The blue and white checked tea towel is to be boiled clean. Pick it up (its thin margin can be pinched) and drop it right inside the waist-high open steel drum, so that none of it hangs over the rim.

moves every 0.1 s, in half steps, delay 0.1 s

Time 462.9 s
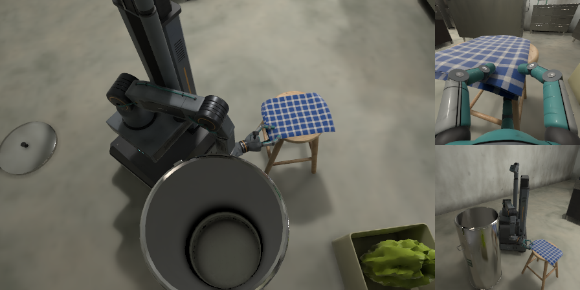C564 R548788404591509541532550420043t500468646i524514646m476514646e481704383

Rt500505499i495497499m505497499
Rt500511497i489493496m511493496
Rt500519493i479488489m521488489
Rt500526489i473485483m529483482
Rt500527488i476487485m532481480
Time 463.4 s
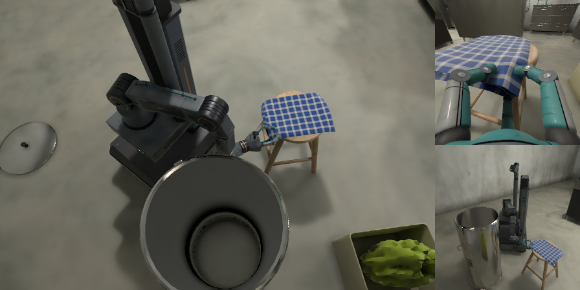C564 R548788404591509541532551420030t500471645i513507641m477514646e481704383

Ri485492491m532481479
Ri495497500m531480481
Rt500522491i501501504m529481483
Rt500524490i500500502m531480481
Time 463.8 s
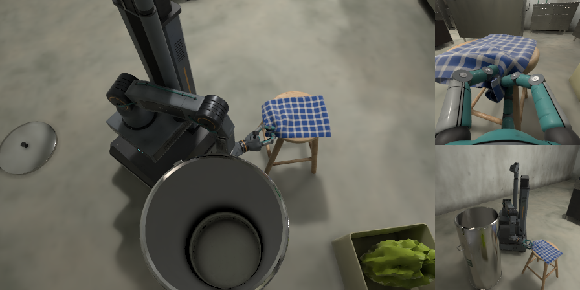C564 R548788404591509541531551420021t500474645i497498633m478515646e481704383

Rt500525488i498499499m533479479
R500500497497500497500t500527487i496498497m534478477
Rt500528487i495497497m535477476
Rt500528486
Ri495497497m536477475
Rt500528486
Rt500529486
